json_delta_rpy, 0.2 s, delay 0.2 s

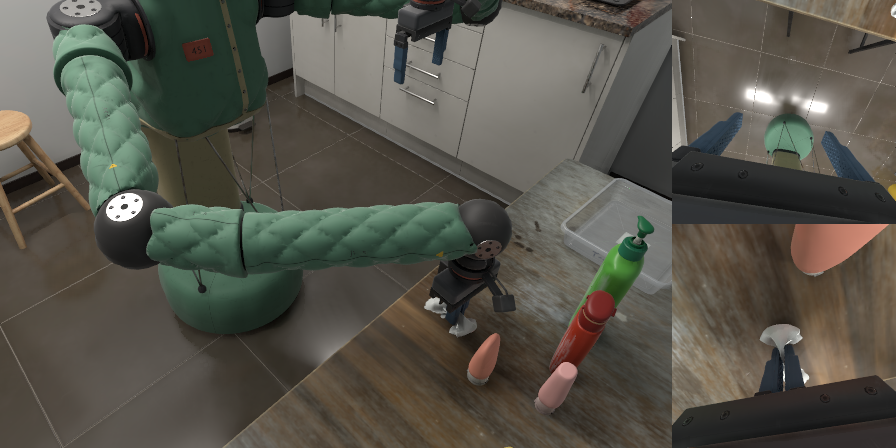R 938 -59 773, 0 0 -100, -11 -99 0, 5. L 610 196 1033, 0 0 -100, 0 -100 0, 110. Camera 1149 -548 1461, -52 50 -69, 69 72 0

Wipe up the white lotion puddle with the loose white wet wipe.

{"right": {"position": {"x": -0.7, "y": 8.8, "z": -0.4}, "grip": 0.03}, "left": {"position": {"x": 0.0, "y": -0.1, "z": 0.0}}}
